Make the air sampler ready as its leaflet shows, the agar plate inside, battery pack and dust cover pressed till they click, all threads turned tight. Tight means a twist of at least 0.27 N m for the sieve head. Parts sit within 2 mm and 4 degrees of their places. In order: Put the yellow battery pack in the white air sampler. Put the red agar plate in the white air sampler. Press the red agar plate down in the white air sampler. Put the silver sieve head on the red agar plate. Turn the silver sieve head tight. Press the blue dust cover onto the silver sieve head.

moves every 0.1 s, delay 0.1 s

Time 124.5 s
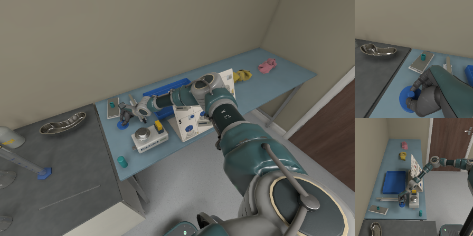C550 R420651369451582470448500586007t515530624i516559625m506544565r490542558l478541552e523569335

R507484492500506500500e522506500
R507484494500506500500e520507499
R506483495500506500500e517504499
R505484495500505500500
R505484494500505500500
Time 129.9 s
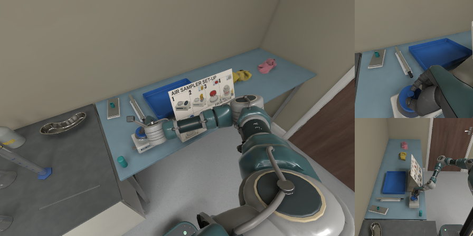C550 R449646354443582510518500598006t517531624i516559625m507544565r490542558l479541553e552585328

R500512498t500511497i501491497l500501498
R500514498t499511497i501488496m500501498
R499516498t499512497i502487496
R499517498499500499500
R499501500500500500500i502488496
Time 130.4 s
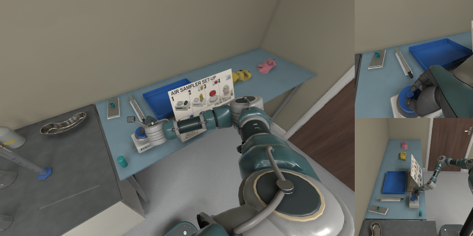C549 R449646354442581511518500598007t518530624i516558625m507545563r490543557l478542551e552586329

R498500499499500499500r500500499
hold
Rt501512497
hold
hold
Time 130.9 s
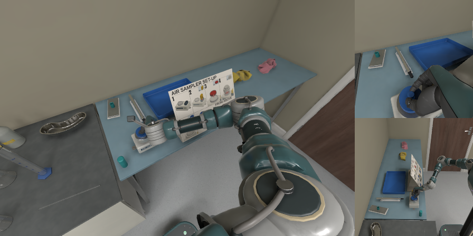C550 R450646353443581510518501598006t516530624i516558625m507545563r490543556l478542551e553585328

R499500497500500499500
R499499497t500509498i501491497
Rt500503499i500497499
Rt500499500i500500499
Rt500498500i500501500
Rt500498500i500501500
Rt500497500i500501500
